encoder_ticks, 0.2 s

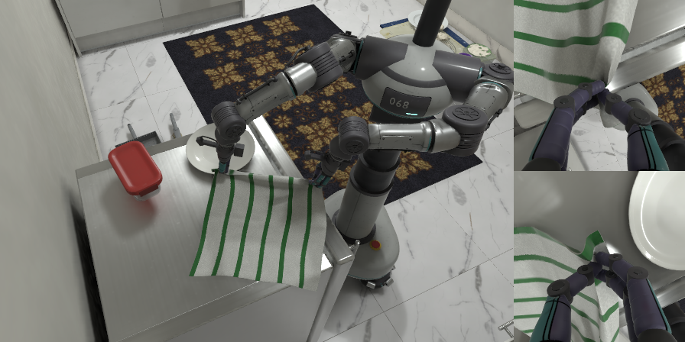R joints 119 1 -47 68 39 -61 122, 407 -373 107, 3 -14 -99, -97 -23 0, 0, tips 0 -3 96, 8 2 97, -8 -2 95. L joints 100 -11 83 63 101 65 -88, 360 -152 106, 12 -34 -93, -95 -31 -1, 0, tips 0 4 96, 8 -1 98, -8 -4 97. Torso joints 305. Camera 934 -80 860, -58 -22 -79, -36 93 0
3407,2054,1512,2819,2488,1349,3432,0,0,-3,96,8,2,97,-8,-2,95,3185,1918,2989,2770,3200,2787,1046,0,0,4,96,8,-1,98,-8,-4,97,305

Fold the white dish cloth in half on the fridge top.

3454,2039,1481,2826,2457,1339,3412,0,0,11,87,8,-9,91,-8,-10,91,3230,1934,3028,2818,3206,2774,1094,0,0,-4,93,8,7,94,-8,1,95,305
